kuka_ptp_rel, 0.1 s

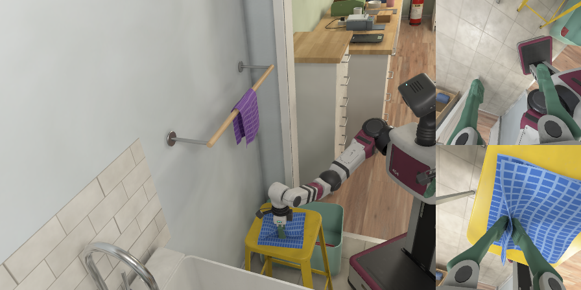R joints 66 -1 50 12 -109 -123, 591 -111 678, 3 5 -100, -57 -82 -6, 2. L joints 16 147 99 -31 98 -170, 270 288 1013, 0 0 -100, 0 -100 0, 100. Torso joints 487. Camera 1024 827 1799, -21 -82 -54, -93 34 -15

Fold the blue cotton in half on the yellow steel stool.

R: GRIP(0.0)
